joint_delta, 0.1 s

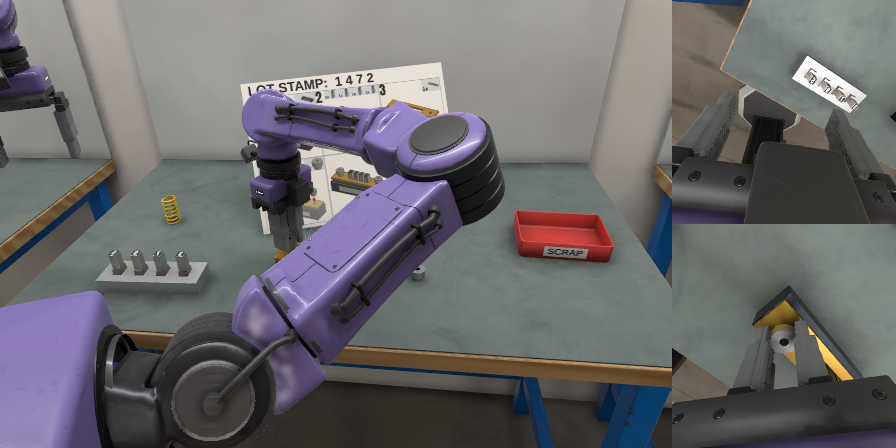R joints 151 63 31 107 -36 -101 -158, 464 -363 72, -1 0 -100, 61 -79 -1, 24. L joints 138 -14 33 40 29 -121 73, 556 -6 249, 0 0 -100, 0 -100 0, 94. Torso joints 630. Camera -242 -290 519, 84 -19 -52, -25 -97 -5

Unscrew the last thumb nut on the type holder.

R500500500500500500500515
